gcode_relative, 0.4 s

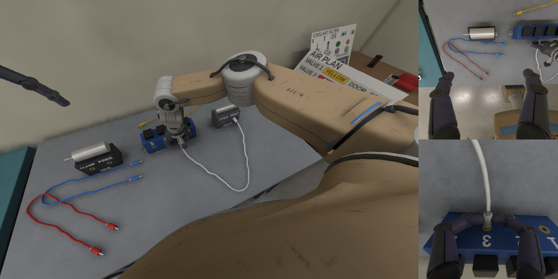R 473 -68 33, 21 0 -98, -1 100 0, 8, tips 0 -13 129, 0 11 129. L 452 229 367, 0 0 -100, 0 -100 0, 126, tips 0 75 146, 0 -74 147. Base. Head -26 54. Camera 83 -31 569, 53 -26 -81, -44 -90 0

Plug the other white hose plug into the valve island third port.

T1 G91 G1 X10.1 Y-0.4 Z0.7 A0.0 B0.0 C0.0 S0.0
T2 G91 G1 X-0.3 Y-0.2 Z-0.2
